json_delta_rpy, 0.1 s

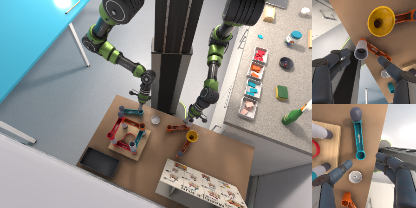R 178 -183 945, -7 -20 -98, -99 9 5, 49, tips 0 -34 145, 12 33 147, -12 32 146. L 278 135 964, 0 1 -100, 61 -79 -1, 59, tips 0 38 146, 12 -38 147, -12 -37 146. Base. Camera 736 -95 2065, -45 1 -89, -3 100 3

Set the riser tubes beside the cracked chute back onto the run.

{}
